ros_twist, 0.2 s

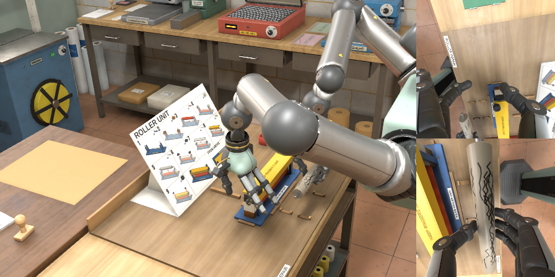R 344 11 998, 0 0 -100, -100 1 0, 25, tips 0 -21 144, 23 21 146, 0 21 146, -23 21 146. L 448 283 1064, 0 0 -100, 98 -22 0, 50, tips 0 34 144, 23 -100 132, 0 -33 146, -23 -102 129. Base. Camera -54 1201 1825, 47 -73 -49, -86 -51 -5

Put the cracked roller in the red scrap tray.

right_twist: {linear: {x: 0.056, y: -0.178, z: 0.109}, angular: {x: 0.00, y: -0.01, z: -0.68}}
right_gripper: {position: 0.010}
right_thumb: {thumb_x: 0.000, thumb_y: 0.000, thumb_z: 0.000}
right_index: {index_x: 0.000, index_y: 0.000, index_z: 0.000}
right_middle: {middle_x: 0.000, middle_y: 0.000, middle_z: 0.000}
right_ring: {ring_x: 0.000, ring_y: 0.000, ring_z: 0.000}
left_twist: {linear: {x: 0.000, y: 0.000, z: 0.000}, angular: {x: 0.00, y: 0.00, z: 0.00}}
left_gripper: {position: 0.050}
left_thumb: {thumb_x: 0.000, thumb_y: 0.000, thumb_z: 0.000}
left_index: {index_x: 0.000, index_y: 0.000, index_z: 0.000}
left_middle: {middle_x: 0.000, middle_y: 0.000, middle_z: 0.000}
left_ring: {ring_x: 0.000, ring_y: 0.000, ring_z: 0.000}
cmd_vel: {linear: {x: 0.000, y: 0.000}, angular: {z: 0.00}}
